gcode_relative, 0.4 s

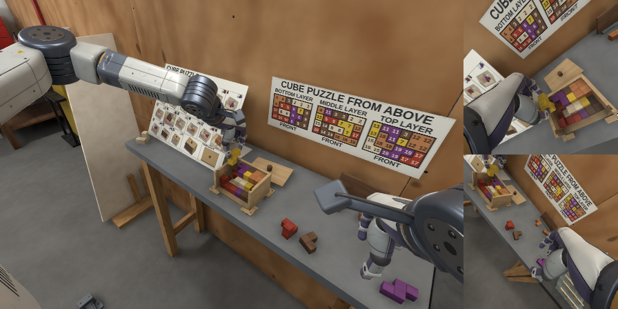R 479 -249 193, 0 0 -100, 94 34 0, 32, tips 15 15 125, 15 79 126, 7 44 74, -10 40 66, -21 39 60. L 632 137 121, -1 -1 -100, -100 0 1, 22, tips 15 -22 124, 15 -73 125, 6 -45 66, -10 -42 58, -22 -41 53. Camera 198 -224 516, 62 53 -59, 65 -76 0

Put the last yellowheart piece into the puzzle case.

T1 G91 G1 X0.0 Y-0.1 Z0.0 A0.0 B0.0 C0.0 S31.6
T2 G91 G1 X0.3 Y-1.5 Z-5.4 A4.1 B-2.2 C-0.1 S6.3
